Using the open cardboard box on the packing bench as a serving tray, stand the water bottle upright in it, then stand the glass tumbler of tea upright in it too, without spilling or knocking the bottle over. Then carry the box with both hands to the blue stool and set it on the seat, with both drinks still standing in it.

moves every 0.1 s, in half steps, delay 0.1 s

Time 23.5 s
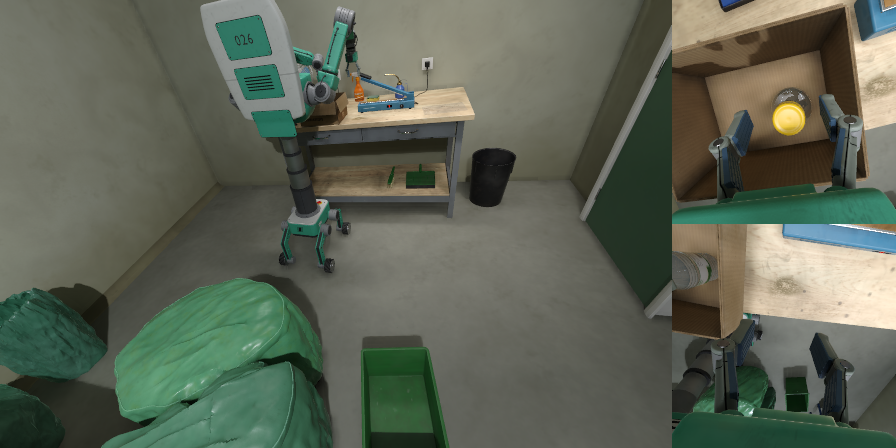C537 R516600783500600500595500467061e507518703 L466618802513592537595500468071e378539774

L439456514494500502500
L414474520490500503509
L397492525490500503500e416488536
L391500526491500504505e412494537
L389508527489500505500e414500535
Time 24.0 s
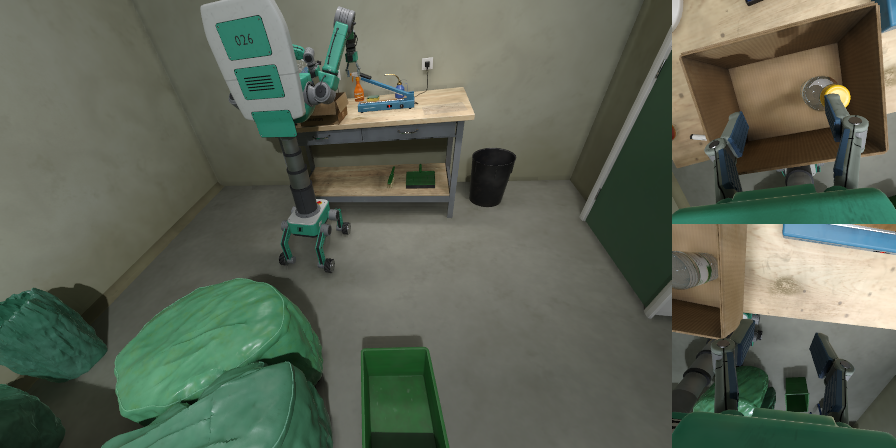C537 R516599783500600500595500467061e507518703 L447611806512594532595499467083e357533781

L389516527489500505505e413506531
L389524527489500505500e414512528
L393528526489500505504e418518525
L393530526489498505500e417520523
L393530526491498504505e416524520
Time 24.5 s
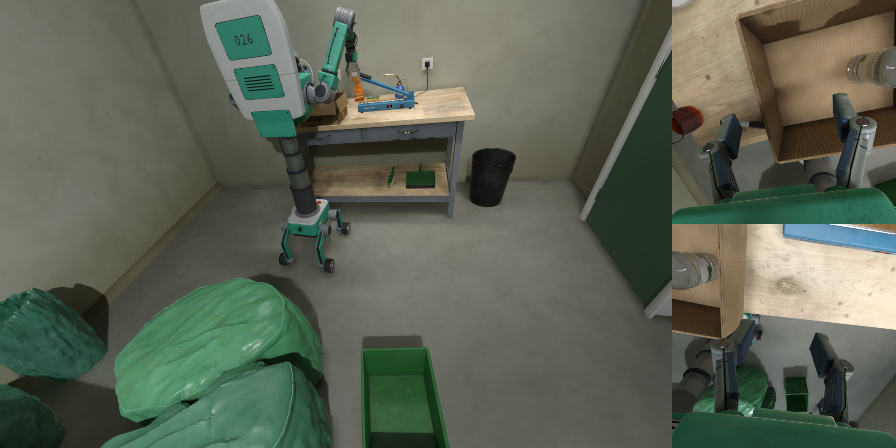C537 R516600783500600500595500467061e508518702 L419617814508597522594500467093e333536788

L393530526491500504500e417526515
L393532524489500505504e419530513
L394532523489500505500e421532508
L395534525491500504505e423536505
L397536525491500504500e426538503
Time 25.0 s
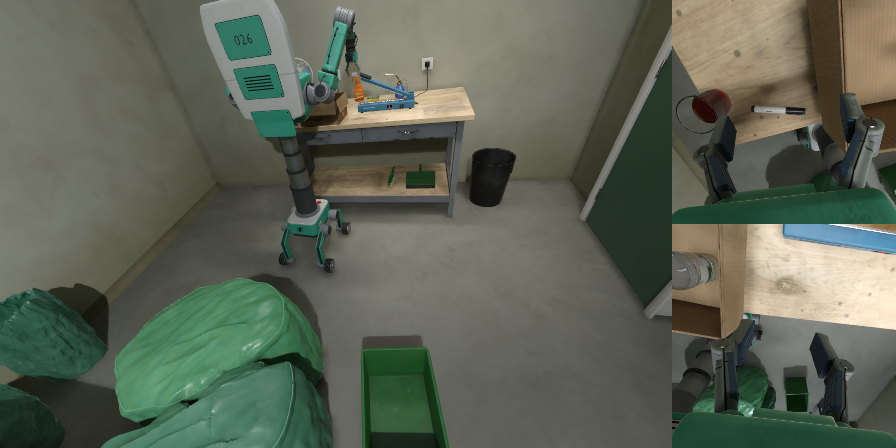C537 R516600783500600500595500467061e508518702 L391626821505599513594500467105e310543790

L397538525491500504504e430538500
L397538525491498504500e433540497
L399538524491498504504
L407536522491500504500
L418532519491500504500
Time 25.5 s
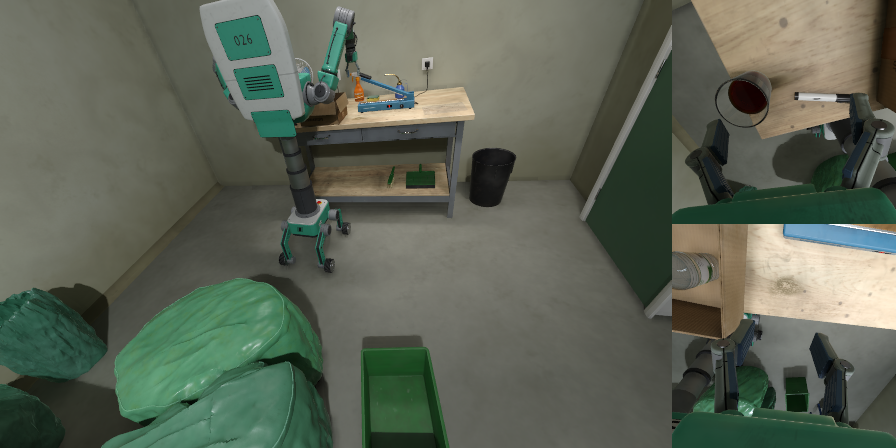C537 R515599784500600500595500467061e508518702 L364637828502600505595500468115e291553788

L439522512
L463512508497500503500e481520499
L484502502
L498498499
hold
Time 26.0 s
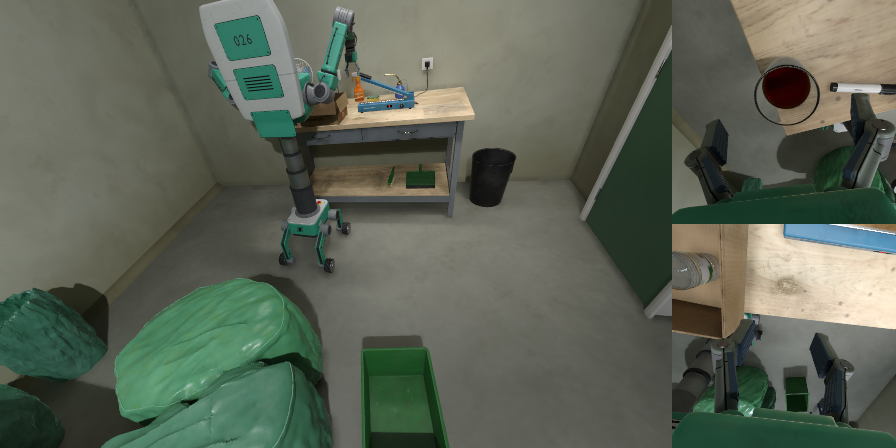C537 R515599784500600500595500467061e508518702 L352642831500600500595500467115e286557787

hold
hold
hold
L505496497
hold
hold
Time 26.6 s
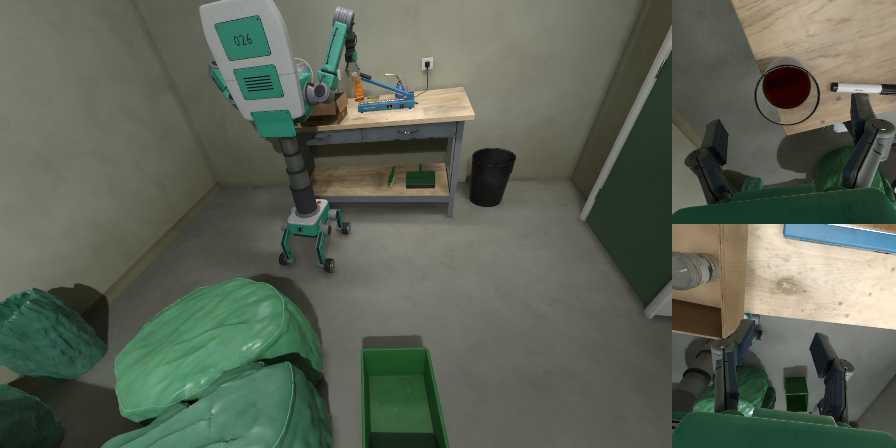C537 R515599784500600500595500467061e508518702 L353641831500600500595500467115e287556787

hold
L501506496
L501516496
L503532497
L503546497
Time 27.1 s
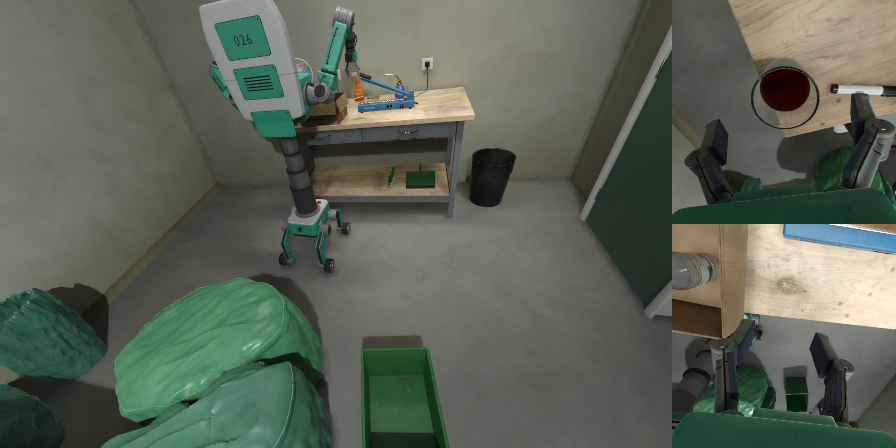C537 R515599784500600500595500467061e508518702 L353644831500600500595500468115e287557787

L501554498
L501550498
L501538498e508522514
L501522498
L501508498
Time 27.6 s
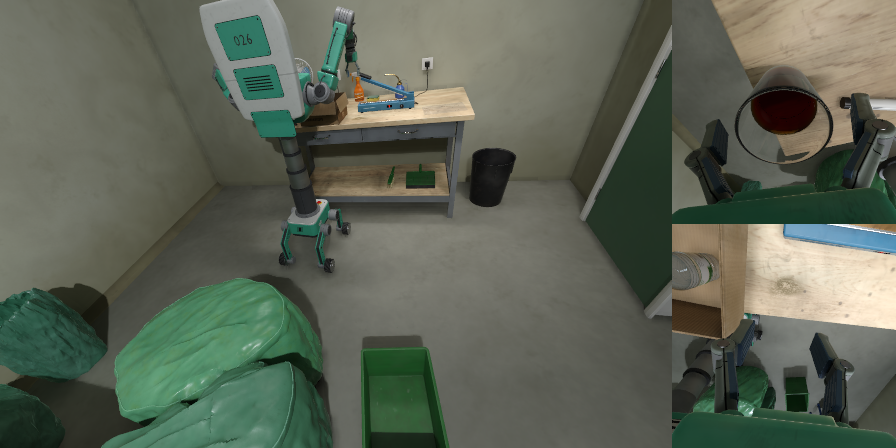C537 R515599784500600500595500467061e508518702 L354657831500600500595500468115e290562792

hold
hold
L501496496500500500460
L499496496500500500460
L499496498500500500460
hold
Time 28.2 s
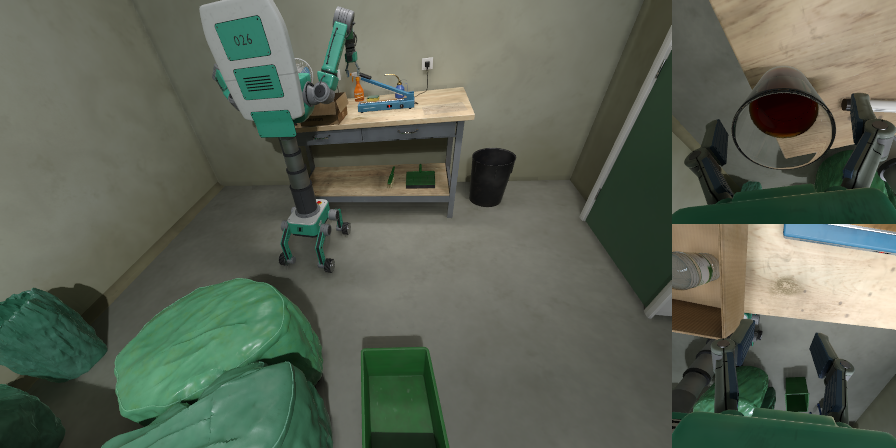C537 R515599784500600500595500467061e508518702 L353658831500600500595500468115e290562792

hold
L501496498500500500460
L501496498500500500460
L501496498500500500490
L501494498502500499490
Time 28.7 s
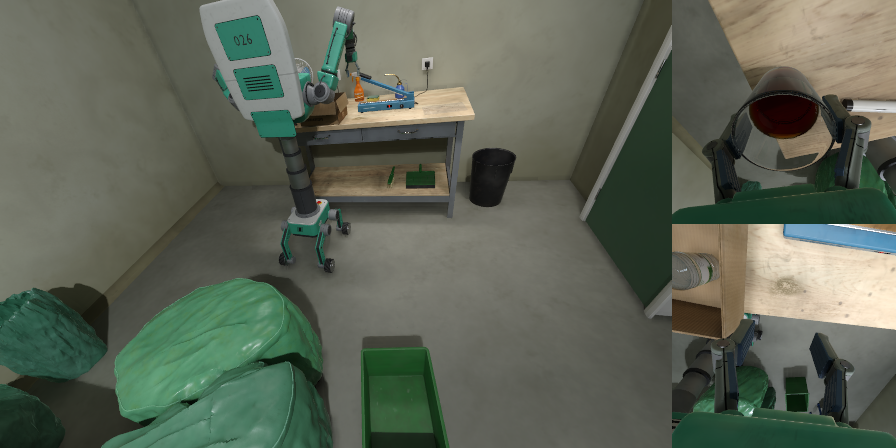C537 R515599784500600500595500467061e508518702 L353658831500600500595500468080e290563792

L501492498502500499490
L501492496500500500490
hold
hold
hold
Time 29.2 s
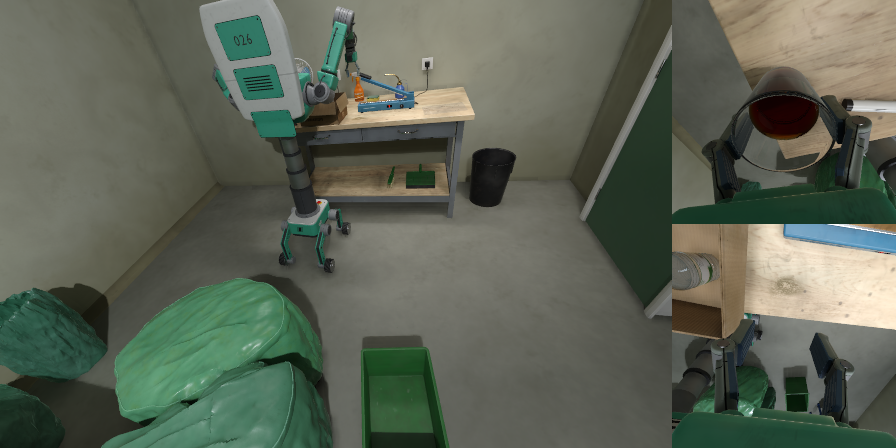C537 R515599784500600500595500467061e508518702 L353658831500600500595500468080e290562792

hold
hold
hold
L501492498
L501490498
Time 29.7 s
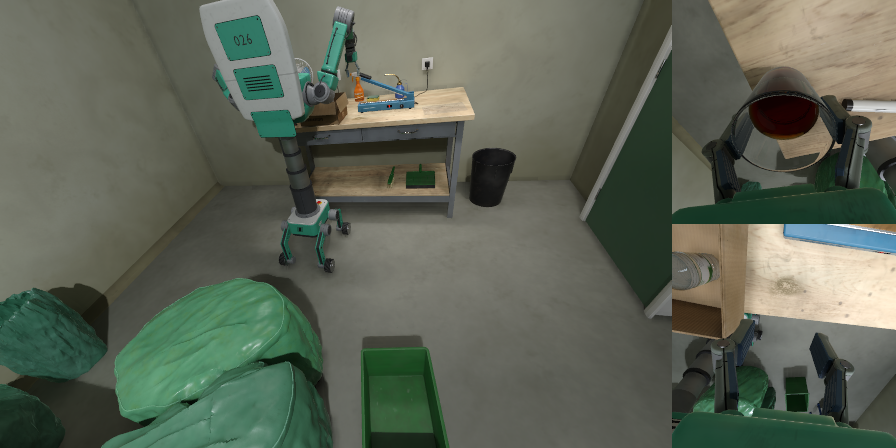C537 R515599784500600500595500467061e508518702 L353658831500600500595500467080e290562792

hold
hold
hold
L501488498
L501478498
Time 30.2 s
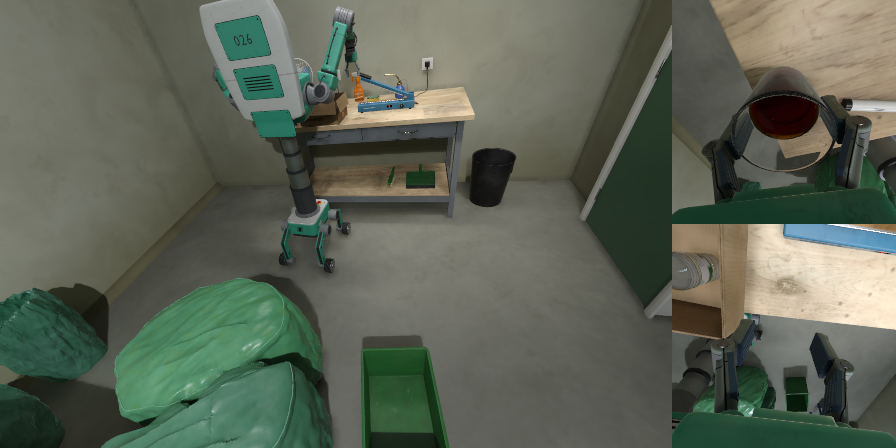C537 R515599784500600500595500467061e508518702 L353658831500600500595500467080e290562791

L501460496
L501444496
L501438496
L501444496e496486491
L501458498e497494497
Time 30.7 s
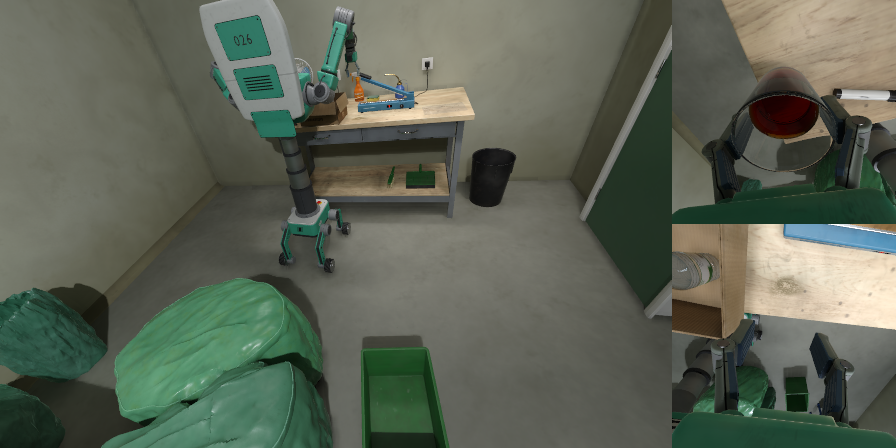C537 R515599784500600500595500467061e508518702 L353646831500600500595500468080e288557788

L501470498
hold
hold
L501494498
hold
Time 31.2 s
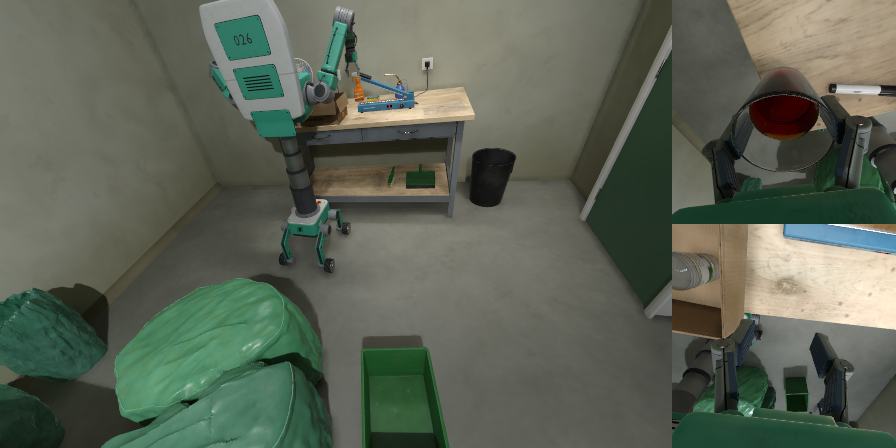C537 R515599784500600500595500467061e508518702 L353643831500600500595500467080e287557787

L503492497
L509488494
L516482492
L532470490
L548458486
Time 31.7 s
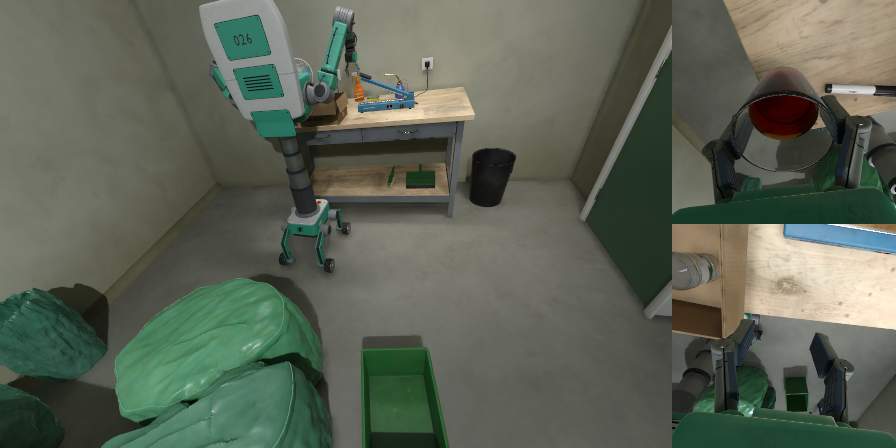C537 R515599784500600500595500467061e508518702 L356641830500600500595500468080e288556788

L566444483
L577436478e554470511
L585432476e561472511
L587430476e566468508
L589428477e571466504
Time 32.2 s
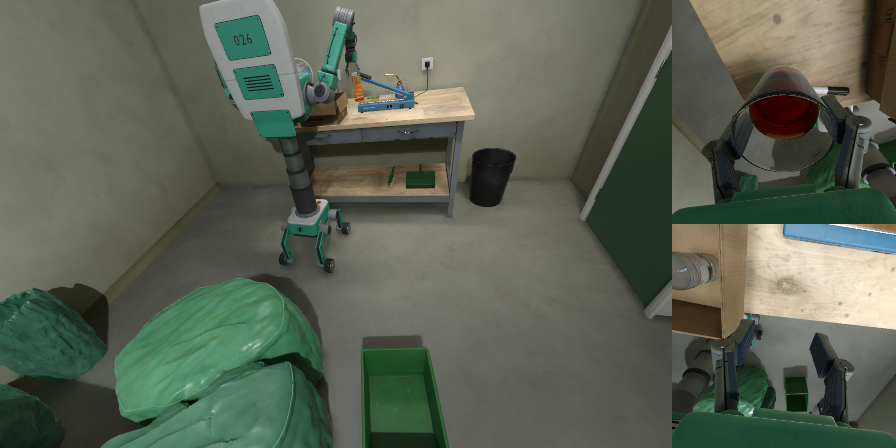C537 R515599784500600500595500467061e508518702 L374627826500600500595500467080e300548789

L591428476e573468502
L592434474e577472503
L596444473e583476501
L600458472e590484504
L605470473e596492502
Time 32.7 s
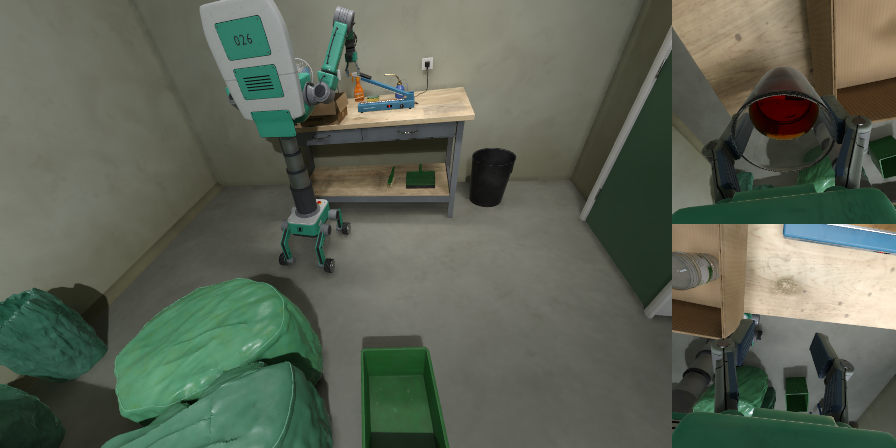C537 R515599784500600500595500467061e508518702 L399611820500600500595500468080e319539789

L606480472e599498501
L606490471e599506501
L602494472e597512498
L593500476e590516495
L573512479e574520499
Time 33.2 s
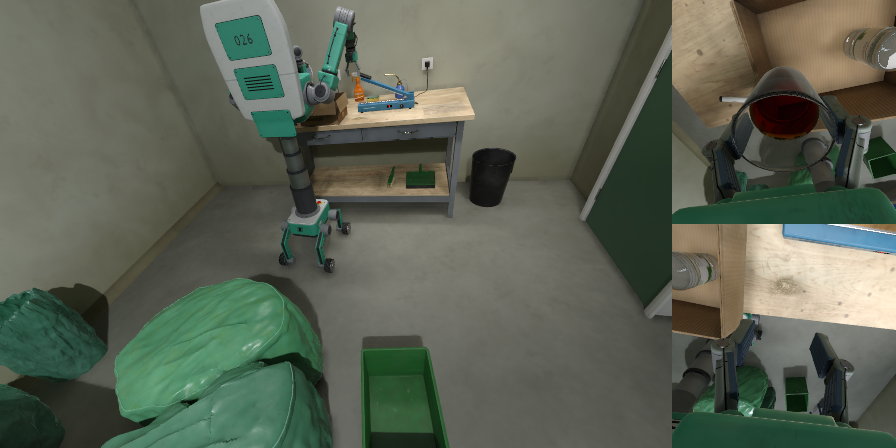C537 R516600784500600500595500467061e508518702 L427609813500600500595500468080e345538789

L552528485e557524504
L529552492e537530509
L512572497e527536516
L499588498e520542520
L496596499e520546522
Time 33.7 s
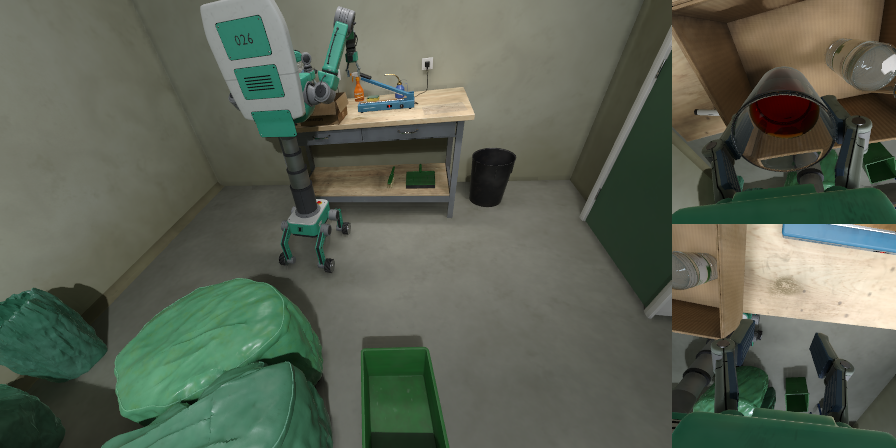C537 R516600783500600500595500467061e508518702 L438625810500600500595500468080e359546790

L495600497e522550521
L497594497e521550519
L495582497
L496566499
L496546499
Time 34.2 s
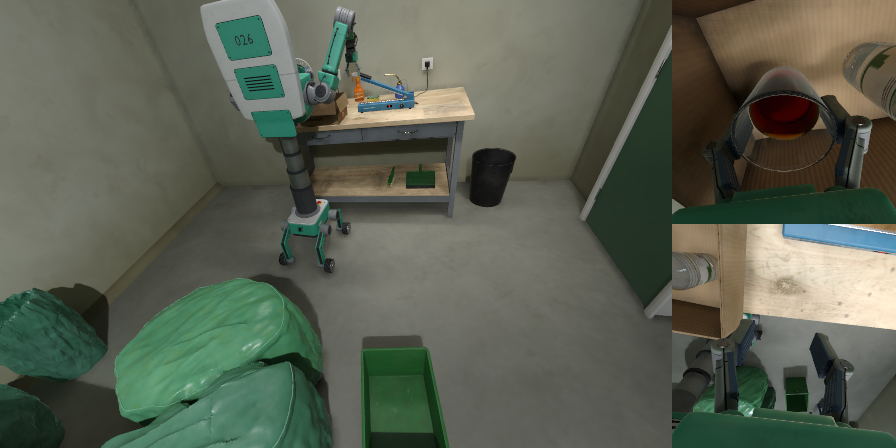C537 R516600784500600500595500467061e508518702 L438650810500600500595500467080e363557794

L498530499
L498518499
L497512497
hold
L498498499500500500519
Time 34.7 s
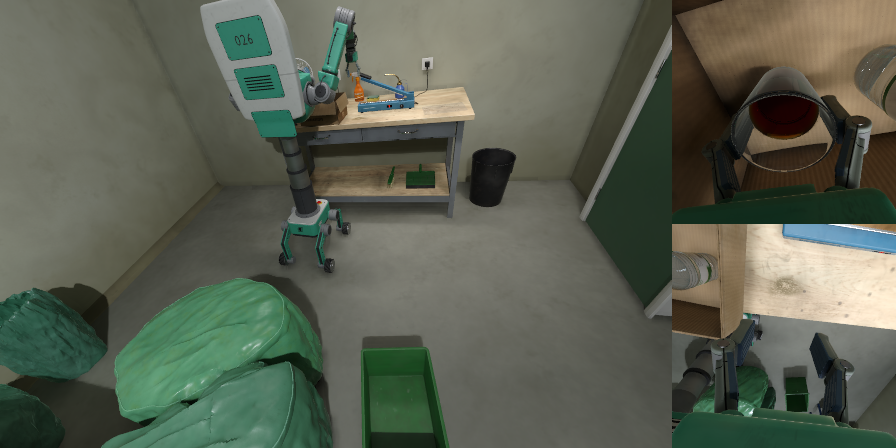C537 R516600783500600500595500467061e508518702 L438656810500600500595500468080e365560795

L496496499
hold
hold
hold
hold
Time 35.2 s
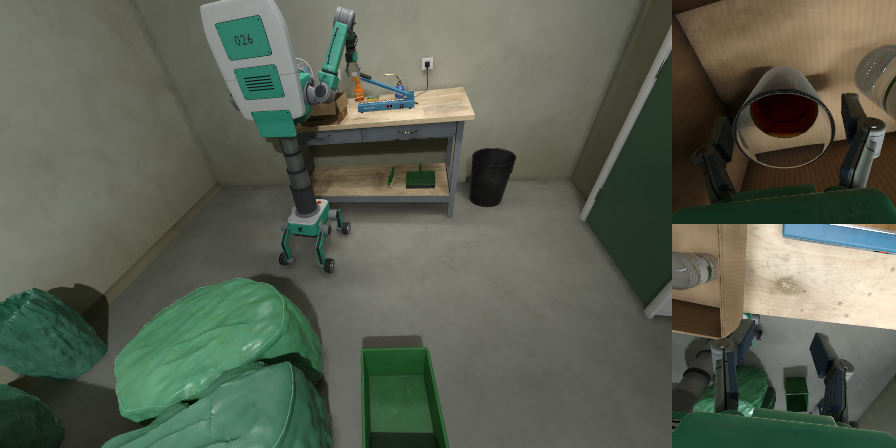C537 R516599783500600500595500467061e508518702 L438656810500600500595500468105e365560795

L498498499
hold
hold
hold
hold
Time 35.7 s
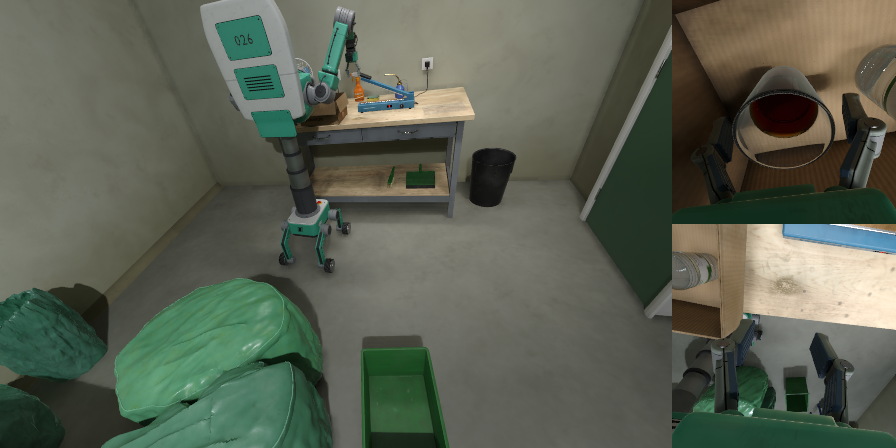C537 R516600783500600500595500467061e508518702 L438656810500600500595500468105e365560795

L496500499
L494500500
hold
hold
hold
R488504501 L498486499
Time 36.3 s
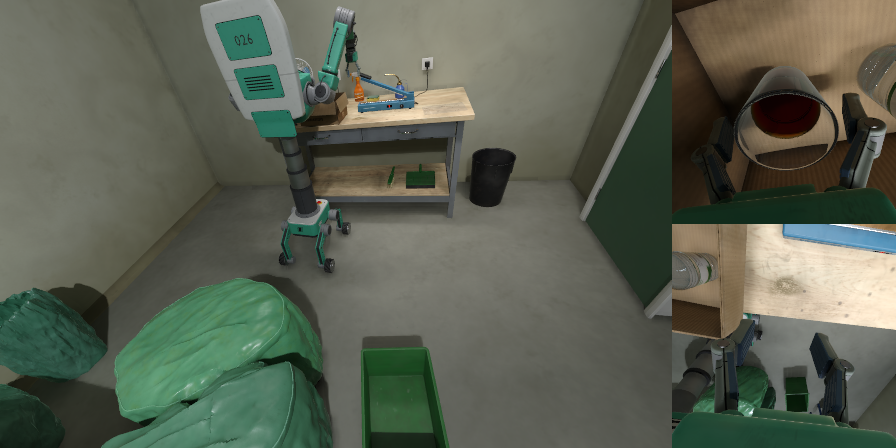C537 R516600783500600500595500467061e508518702 L438657811500600500595500468105e365560795

R476516504500500500503 L498472499e494496502
R457532511 L496448499e489484499
R442548517500500500497 L496426499e486472493
R429562520 L498408499e484464488
R423566522502500499493 L496402499500500500496e484462486
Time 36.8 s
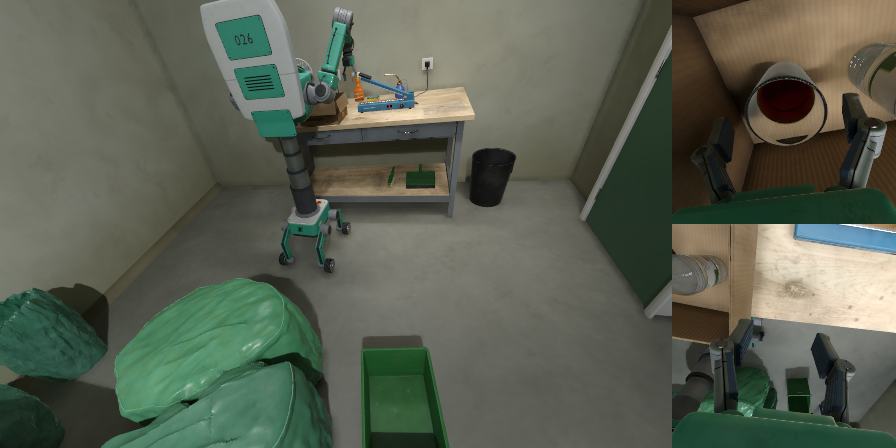C537 R507608787500600500595500467064e503519710 L438645811500600500595500468105e361553794

R425564523 L484410502e479466489
R433556519 L471426508500500500475e469472493
R450540515 L448450515e453480502
R469522508 L427472521500500500466e438486508
R484508502 L418486525e432492509
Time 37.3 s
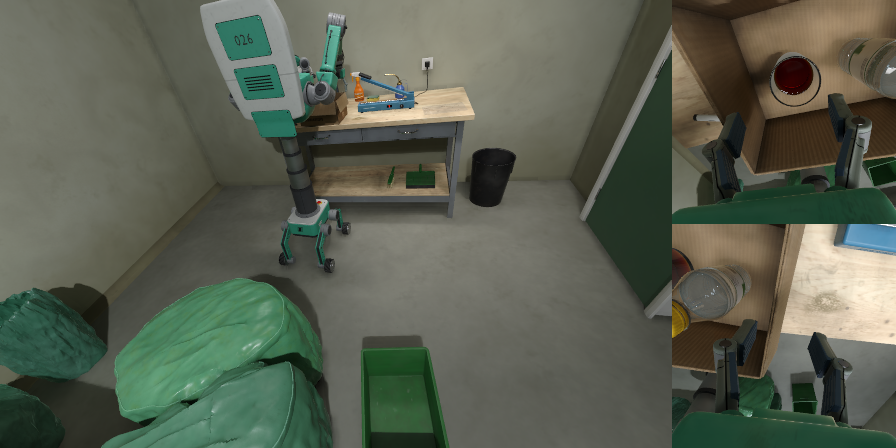C537 R491623792501600500595500468057e496522720 L432627813500600500595500468080e353546792

L423492522500500500490e438498510
L442494517
L463496510
L484496502
L496496499
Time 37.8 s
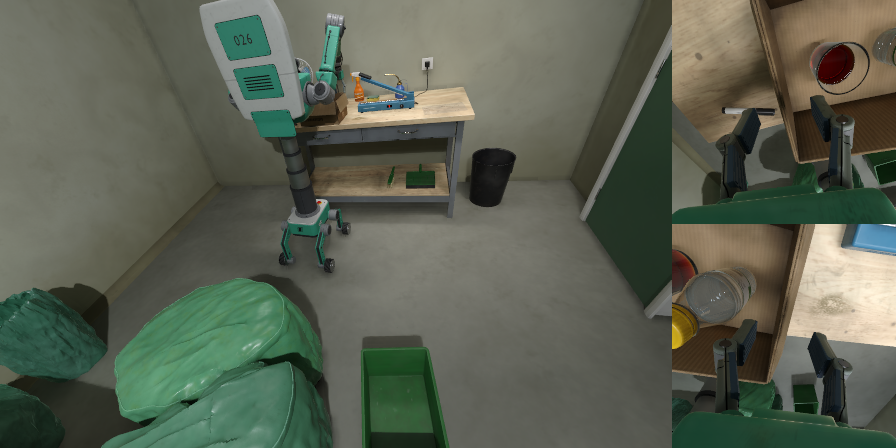C537 R489624792500600500595500468057e495523721 L415625818501600500595499467056e338543793

hold
hold
hold
hold
R501496498 L501496498
hold
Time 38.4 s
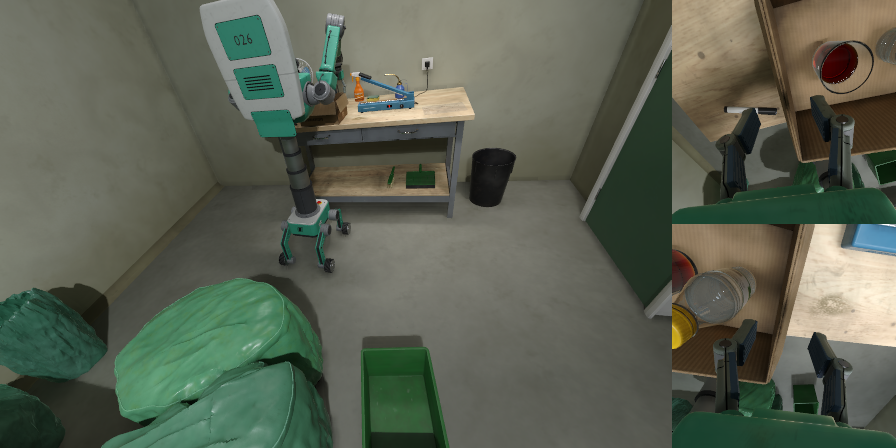C537 R490624792500600500595500468057e495523720 L415625818501600500595500468056e338543793

R501498498
L499498498
hold
hold
R499502498 L499504498
R499512498 L499512498
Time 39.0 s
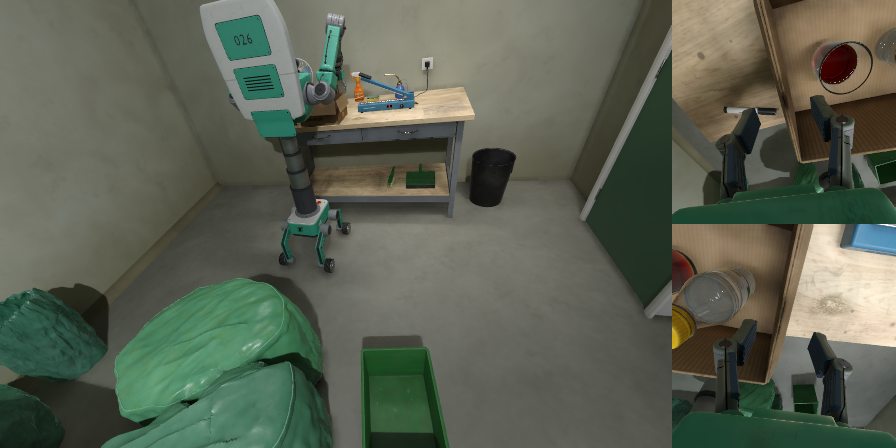C537 R490624792500600501595500468057e496523721 L415625818501600500595499467056e338543793

R499528498 L498526499
R499540498498500501500 L498538499
R501552498 L498550499501500502500e513530517
R502558499 L498558499
R501556498 L498554499
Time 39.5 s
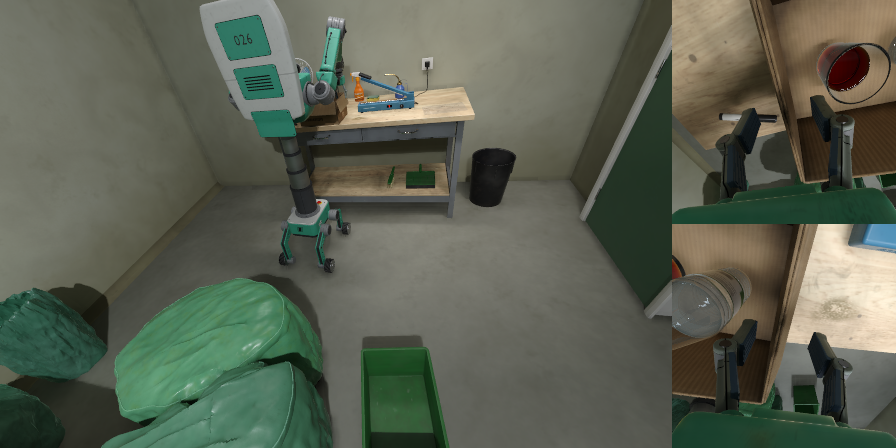C537 R490636793500600499595500468057e496528727 L415637819499600500595501468056e341548796

R501546498 L496544499500500500500
R499532498 L497530497
R499518498 L498518499
R499506498 L499506498
hold
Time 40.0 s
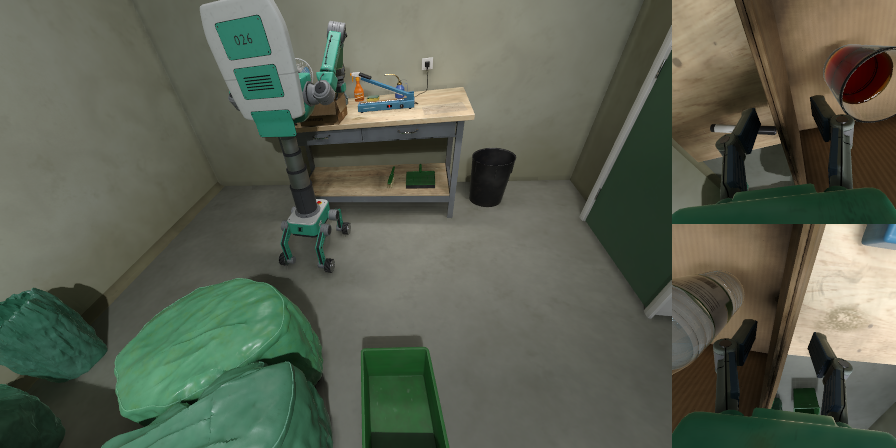C537 R491645793500600499595500468057e496531731 L415645819499600500595501468056e342551797

hold
R499496496500500500460 L499496498500500500460
R499496498500500500460 L499496498500500500460
R499496498500500500460 L499498498500500500460
hold
R498498499500500500460
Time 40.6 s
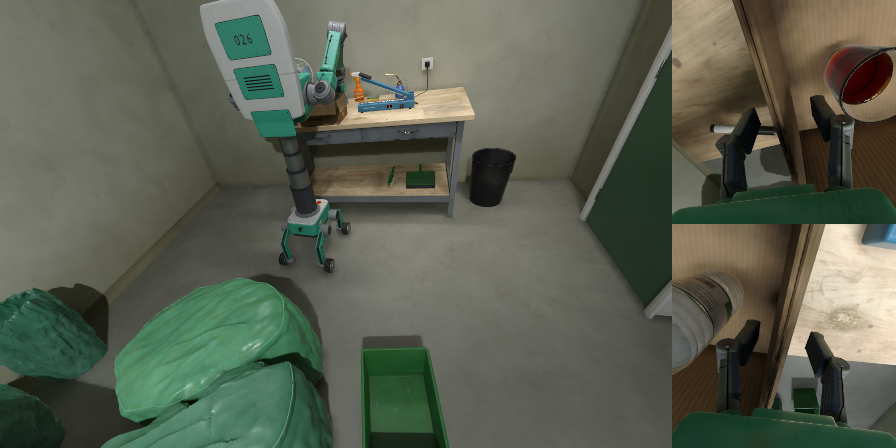C537 R491645793500600499595500468042e496531731 L415645819499600500595501468056e342551797

R499498498500500500479 L498496499500500500460
L498496499500500500477
hold
hold
hold
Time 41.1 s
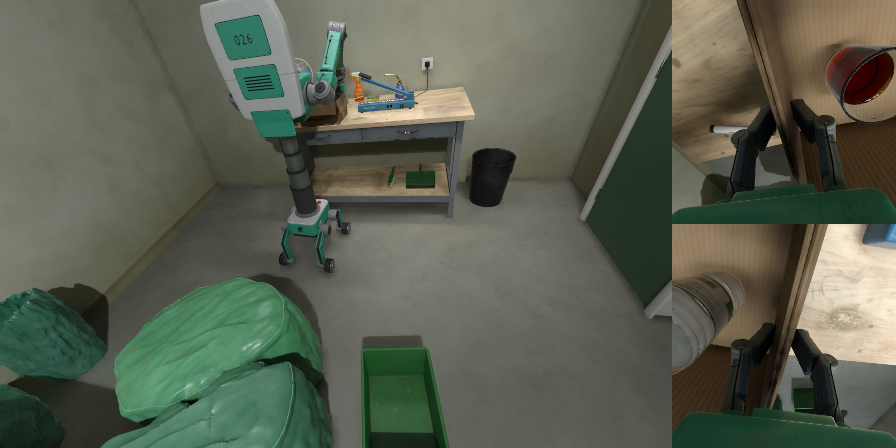C537 R491645793500600499595500468020e496532731 L415645819499600500595500468018e342551797

R499492498 L498492499
R499486498 L498486499
R499474498 L497474497
R499462496 L499460496
R498450494 L499450496e490490494
